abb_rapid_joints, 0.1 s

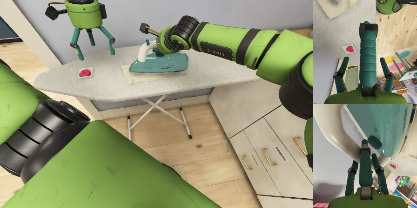R joints 105 -18 -107 63 -98 32 -46, 535 316 1006, 44 65 -62, -40 -48 -78, 42. L joints 11 110 2 109 116 -104 -10, 316 437 1051, -15 0 -99, -48 -88 7, 102. Torso joints 674. Camera 110 41 1330, 45 31 -84, 56 -83 0
T_ROB_R: MoveAbsJ [105.1,-18.1,-107.2,62.8,-98.4,31.9,-45.9], vmax, fine, tool0;
T_ROB_R: g_MoveTo 42.2;
T_ROB_L: MoveAbsJ [11.2,109.8,1.7,108.6,115.6,-103.9,-10.1], vmax, fine, tool0;
T_ROB_L: g_MoveTo 101.9;
Set_torso [674.4];

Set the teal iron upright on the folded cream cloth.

T_ROB_R: MoveAbsJ [105.6,-17.7,-107.2,63.8,-99.1,31.8,-44.8], vmax, fine, tool0;
T_ROB_R: g_MoveTo 33.2;
T_ROB_L: MoveAbsJ [12.1,109.6,1.2,109.1,115.5,-104.1,-9.8], vmax, fine, tool0;
